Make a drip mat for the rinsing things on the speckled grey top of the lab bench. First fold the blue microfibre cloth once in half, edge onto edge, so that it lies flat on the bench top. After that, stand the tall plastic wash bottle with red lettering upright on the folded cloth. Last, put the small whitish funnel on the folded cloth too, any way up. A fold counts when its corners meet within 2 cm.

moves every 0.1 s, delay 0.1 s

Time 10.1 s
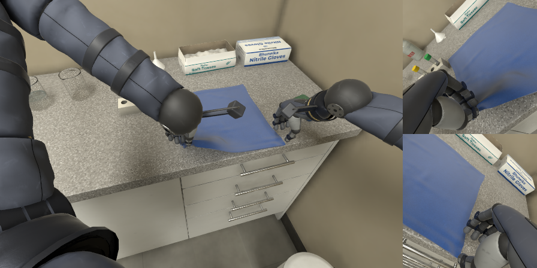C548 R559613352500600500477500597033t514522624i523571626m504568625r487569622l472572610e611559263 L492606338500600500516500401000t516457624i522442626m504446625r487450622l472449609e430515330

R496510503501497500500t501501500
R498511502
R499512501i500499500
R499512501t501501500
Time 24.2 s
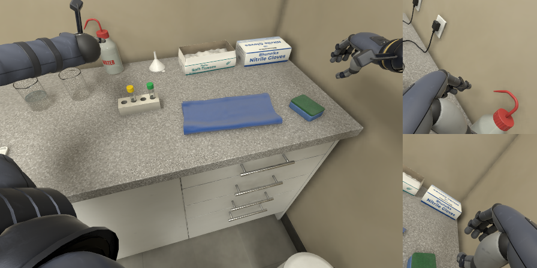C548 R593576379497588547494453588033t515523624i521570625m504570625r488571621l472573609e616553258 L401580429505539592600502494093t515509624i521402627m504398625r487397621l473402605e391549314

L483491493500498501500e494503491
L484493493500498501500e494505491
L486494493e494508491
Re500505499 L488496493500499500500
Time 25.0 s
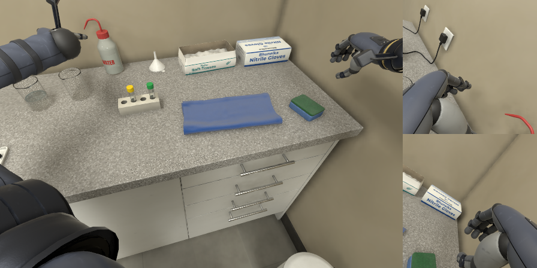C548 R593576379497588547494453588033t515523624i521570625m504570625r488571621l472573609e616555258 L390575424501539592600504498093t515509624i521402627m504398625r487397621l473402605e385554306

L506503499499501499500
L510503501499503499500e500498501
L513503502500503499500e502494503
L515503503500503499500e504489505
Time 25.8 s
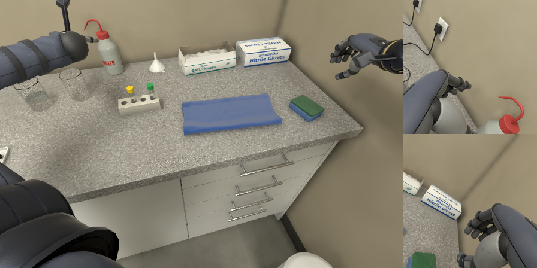C548 R593577379497588547494453588033t515523624i521570625m504570625r488571621l472573609e616555258 L400578425508541591600500491093t515509624i521402627m504398625r487397621l473402605e386552308

L514498503500503500500
L511494503501502500500
L509498501500502500500
L506500501
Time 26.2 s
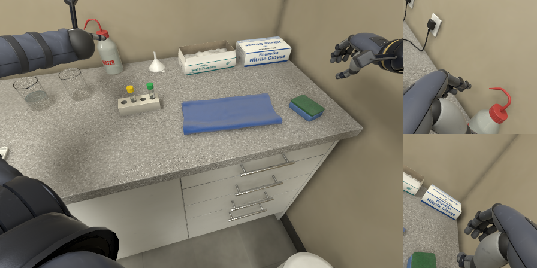C548 R593577379497588547494453588033t515523624i521570625m504570625r488571621l472573609e616555258 L406577427512540591599500486093t515509624i521402627m504398625r487397621l473402605e389543311

L502500501
hold
hold
hold
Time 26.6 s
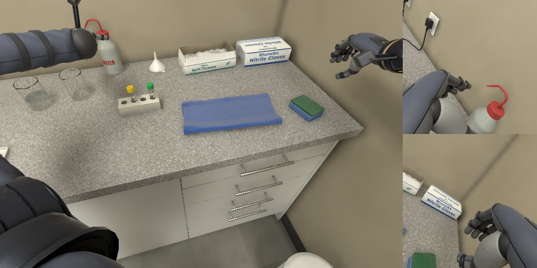C548 R593577379497588547494453588033t515523624i521570625m504570625r488571621l472573609e616555258 L407577427513541590599500485093t515509624i521402627m504398625r487397621l473402605e390542312

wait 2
L499500499
L496499499
L493499498501498500500
L490499498501497500500e498500497
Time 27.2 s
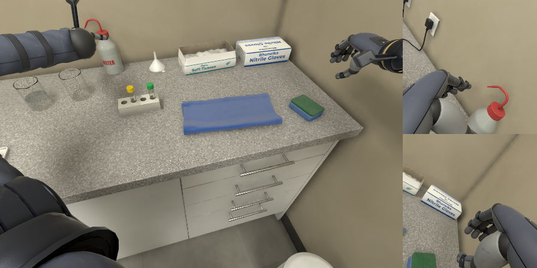C548 R593577379497588547494453588033t515523624i521570625m504570625r488571621l472573609e616555258 L406577427513541590599500485093t515509624i521402627m504398625r487397621l473402605e389543311

L488500497500497499500e497500496
L485499497501496499500e497501496
L482501496501495500500e496504495
L481502495501495500500e496507496
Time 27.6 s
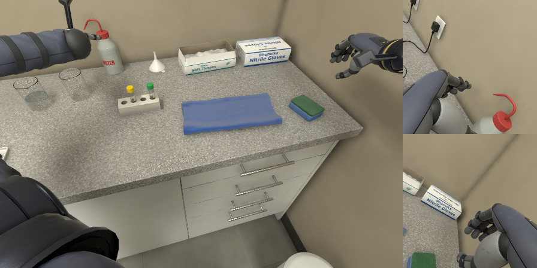C548 R593577379497588547494453588033t515523624i521570625m504570625r488571621l472573609e616555258 L400576426509539592600500491093t515509624i521402627m504398625r487397621l473402605e388543310

L480503495501495499500e495506494
L480504495501495499500e496508496
L481505495500494499500e496509495
L482507494500494498500e497511497
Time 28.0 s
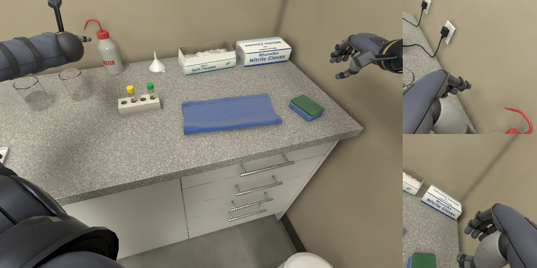C548 R593577379497588547494453588033t515523624i521570625m504570625r488571621l472573609e616555258 L392578424502538592600499498093t515509624i521402627m504398625r487397621l473402605e386547308

L484509495500494498500e497510496
L487509496501495498500e497513498
L490511496500495499500
L495510498500496499500
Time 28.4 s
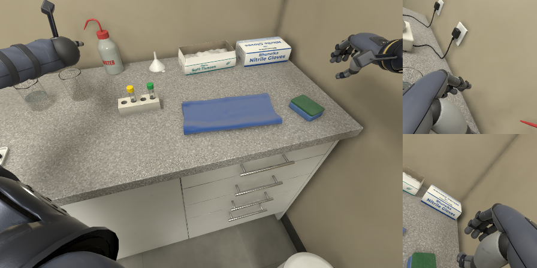C548 R593577379497588547494453588033t515523624i521570625m504570625r488571621l472573609e616555258 L385582422496538592600495506093t515509624i521402627m504398625r487397621l473402605e385551306

L498512500500496498500
L501511502500497498500e503515505
L505509504500498499500e504510507
L509506505501499499500e506508509
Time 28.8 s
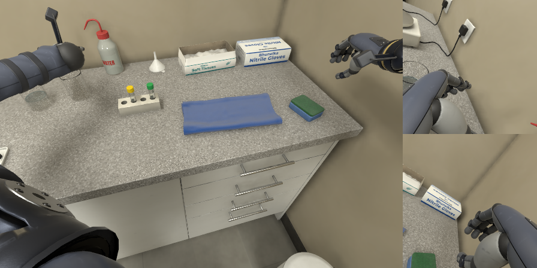C548 R593577379497588547494453588033t515523624i521570625m504570625r488571621l472573609e616555258 L384587422492539592599494511093t515509624i521402627m504398625r487397621l473402605e386558307

L512505506501499499500e507509510
L514502508e508507510
L516498509501500500500e509504512
L517496509502500501500e509503511
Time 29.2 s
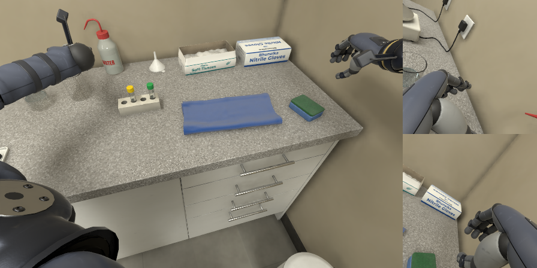C548 R593577379497588547494453588033t515523624i521570625m504570625r488571621l472573609e616555258 L390588425492538592599493512093t515509624i521402627m504398625r487397621l473402605e389561311

L517493510502500501500e510502512
L517491510502501502500e510501512
L517488510502501502500e509499510
L516487509502501502500e508497509
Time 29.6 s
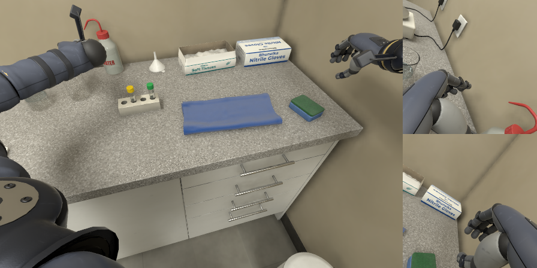C548 R593577379497588547494453588033t515523624i521570625m504570625r488571621l472573609e616555258 L397585430491535593599495511093t515509624i521402627m504398625r487397621l473402605e393562316

L516485508503501502500e508495509
L514485507503501502500e507494508
L512485506502500502500e507496507
L510486505502500502500e506497506
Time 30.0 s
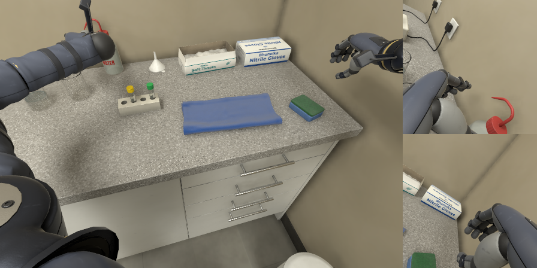C548 R593577379497588547494453588033t515523624i521570625m504570625r488571621l472573609e616555258 L403579433492531595599497510093t515509624i521402627m504398625r487397621l473402605e396560320

L509487505502501502500e504495504
L507489504502501502500e503494503
L505491503502500501500e504497504
L503494501e503496504
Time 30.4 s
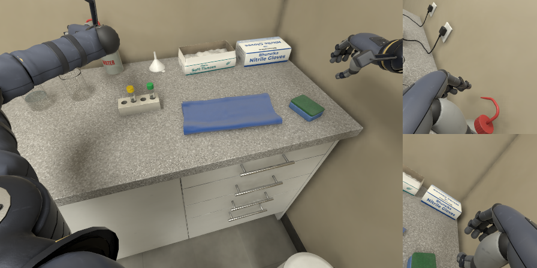C548 R593577379497588547494453588033t515523624i521570625m504570625r488571621l472573609e616555258 L407574435491529595600500509093t515509624i521402627m504398625r487397621l473402605e399558322

L502496501e502498502
hold
L500500500500500501500
hold
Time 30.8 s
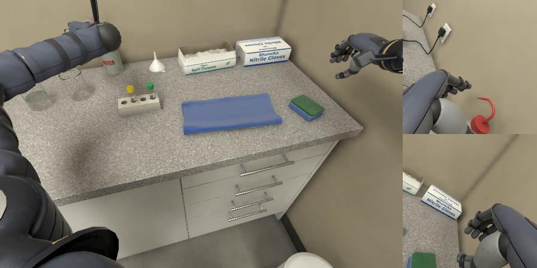C548 R593577379497588547494453588033t515523624i521570625m504570625r488571621l472573609e616555258 L408572436491528596600500509093t515509624i521402627m504398625r487397621l473402605e399557323

hold
L500512503498501500500t500502500i500494498m500498500r500498500l499495497
L499525507495503499500
L499534512492504499500i500494498
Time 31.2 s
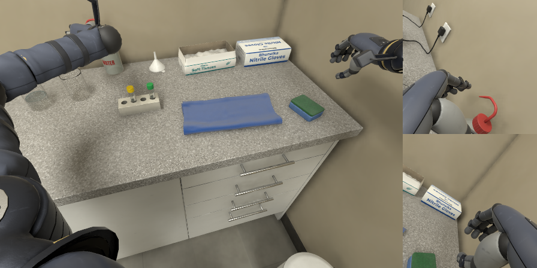C548 R593577379497588547494453588033t515523624i521570625m504570625r488571621l472573609e616555258 L407576437492530595600500508096t515510624i521402626m504397625r487396621l473401605e400558324

L499537515492504500500
L499534516493503500500
L499528516495502500500
L499522517
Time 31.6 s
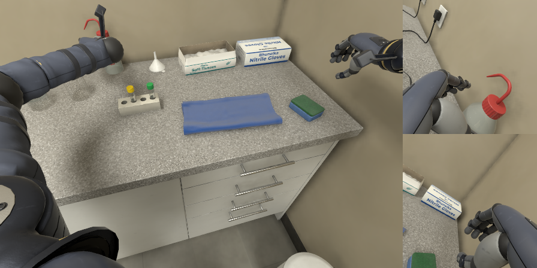C548 R593577379497588547494453588033t515523624i521570625m504570625r488571621l472573609e616555258 L407591443497540592600500503096t515510624i521400626m504396625r487395621l473400605e404561326

L500519518
L500517520e525506515
L500516521
L500513519
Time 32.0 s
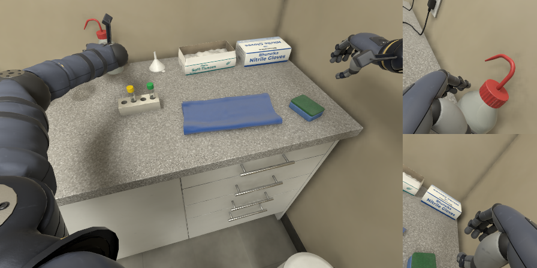C548 R593577379497588547494453588033t515523624i521570625m504570625r488571621l472573609e616554258 L407599451497541591600500503096t515510624i521400626m504396625r487395621l473400605e413565332

L500512516
L499507509500500500500
hold
Li500496499
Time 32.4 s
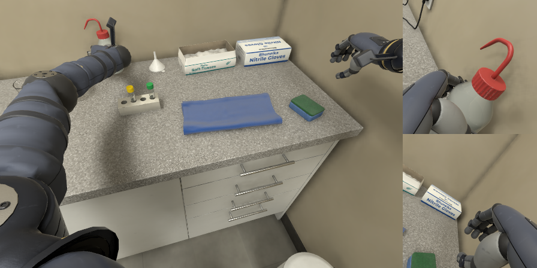C548 R593577379497588547494453588033t515523624i521570625m504570625r488571621l472573609e616554258 L407603457498541591600500502096t515510624i521400626m504396625r487395621l473400605e423568337

hold
hold
hold
Lt500492501i500504500m500505500r500505500l500505503
hold
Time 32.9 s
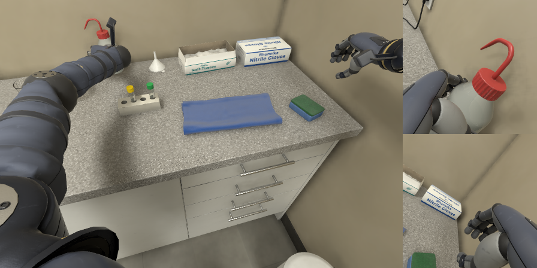C548 R593577379497588547494453588033t515523624i521570625m504570625r488571621l472573609e616554258 L407603457498541591600500502096t515510624i521396625m504396625r487395621l473400605e423568337

Li500505500m500505500r500505500
Lt500496500i500505500m500505500r500505500l500502501
Lt500496500i500506500m500505500r500505500l500505502
Lt500496500i500505500m500505500r500505500l500509502
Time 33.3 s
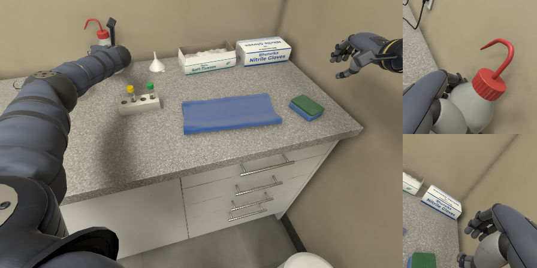C548 R593577379497588547494453588033t515523624i521570625m504570625r488571621l472573609e616555258 L407603457498541591600500503084t515502625i521403625m504402625r487402621l472405607e423568337

L500500500t500496500i500505500m500505500r500505500l500504501
Lt500496500i500506500m500505500r500505500l500506500
Lt500496500i500506500m500505500r500505500l500505500
Lt500501500i500506500m500505500r500505500l500506500
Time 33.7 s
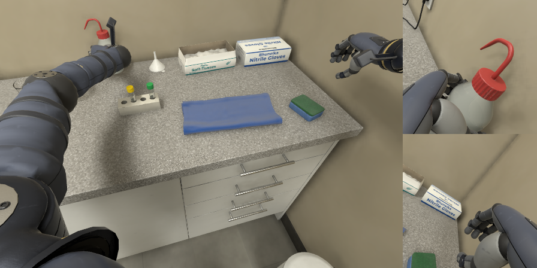C548 R593577379497588547494453588033t515523624i521570625m504570625r488571621l472573609e616555258 L407603457498541591600500502073t515497625i521410625m504409625r487408621l473413609e424568337

Li500506500m500505500r500505500l500501500
Li500505500m500505500r500505500
Li500505500m500505500r500505500
Li500505500m500505500r500500501
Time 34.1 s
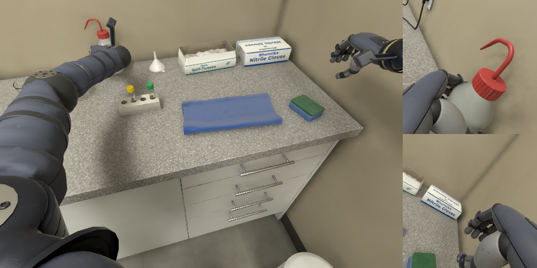C548 R593577379497588547494453588033t515523624i521570625m504570625r488571621l472573609e616554258 L407603457498541591600500503067t515498624i521418625m504415625r487414621l473416609e424568337

Li500505500m500500501r500499500
Lt500494500i500502500m500501500r500501500l500501500
Lt501482500i500506499m500504499
Lt501472498i500512498m500507498r500503500l500502500
Lt501471498i500515498m500508498r500504500l500503500
Lt501471497i500518497m500512498r500505500
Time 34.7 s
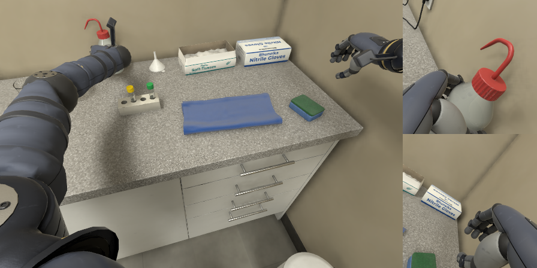C548 R593577379497588547494453588033t515523624i521570625m504570625r488571621l472573609e616554258 L407603457498541591600500502061t515495624i521421625m504417625r487414622l473417609e424568337

L500494499l500504501
L501484498
L500476497r501505499
L500473496
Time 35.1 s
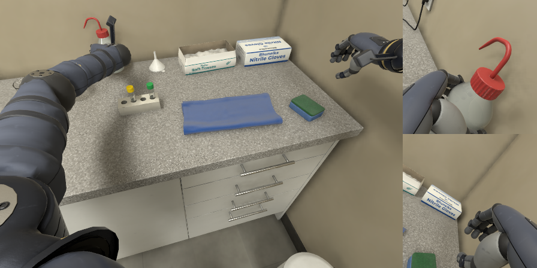C548 R593577379497588546494453588033t515523624i521570625m504570625r488571621l472573609e616554257 L407601456498541591600501502059t516494624i521422625m504418625r487415622l472418609e422567336

L501479497t500471497l501502500
hold
hold
L500499500
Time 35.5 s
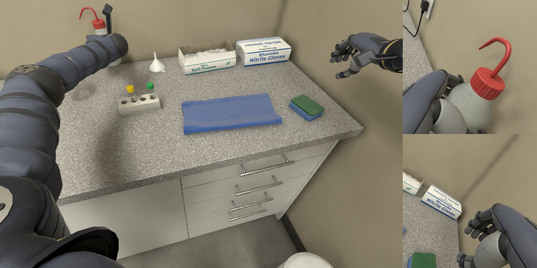C548 R593576379497588547494453588033t515523624i521570625m504570625r488571621l472573609e616554258 L407593456497541591600500503059t516494624i521422625m504418625r487415621l472418609e419564335

hold
hold
hold
L501497498t499471497i499517497l502502500
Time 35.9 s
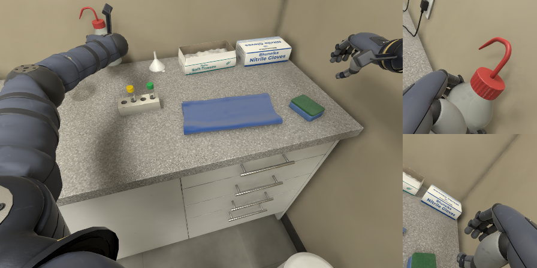C548 R593577379497588547494453588033t515523624i521570625m504570625r488571621l472573609e616554258 L407593456498541591600500502059t516494624i521422625m504418625r488415621l472418609e419564335

L501497498
hold
hold
L508488495500504500500
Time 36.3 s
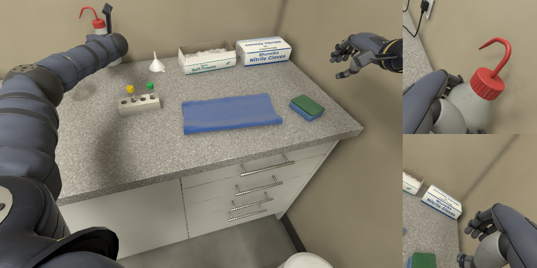C548 R593577379497588547494453588033t515523624i521570625m504570625r488571621l472573609e616554258 L407593455498541591600500502059t515494624i520422625m504418625r487415621l473418609e419564335

L518478491500507500500
L527470486500510499500
L535468483500513499500e476485487
L541472480500516500500
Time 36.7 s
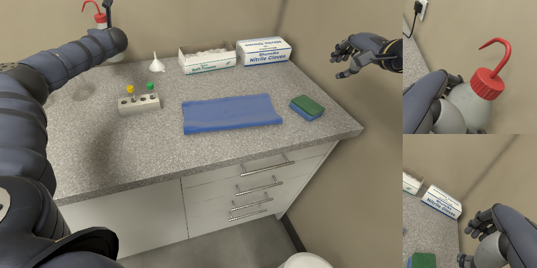C548 R593577379497588546494453588033t515523624i521570625m504570625r488571621l472573609e616554257 L414586452506541591600500494059t515494624i520422625m504418625r487415621l473418609e412561332

L545482478500517500500
L547490477500517500500
L548495477500518500500
L550497476500518500500
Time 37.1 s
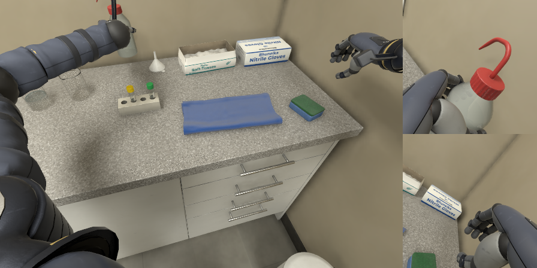C548 R593577379497588547494453588033t515523624i521570625m504570625r488571621l472573609e616554258 L433577443527540588596500471059t515494624i520422625m504418625r487415621l473418609e403557326

L550498476499517500500e493495495
L549498476499517500500
L549498476500517500500
L549500476500517500500
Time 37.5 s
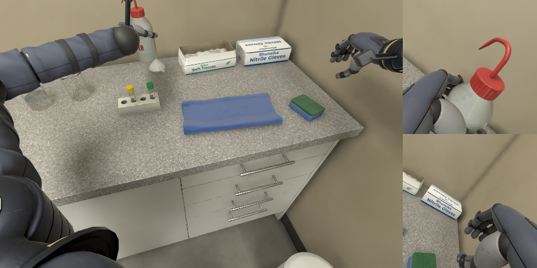C548 R593576379497588546494453588033t515523624i521570625m504570625r488571621l472573609e616554258 L455577433547541578586500448059t515494624i520422625m504418625r487415621l473418609e400556324

L549500477500517500500
L549502477500515500500
L549502476500513500500
L549503476500512500500e511499509
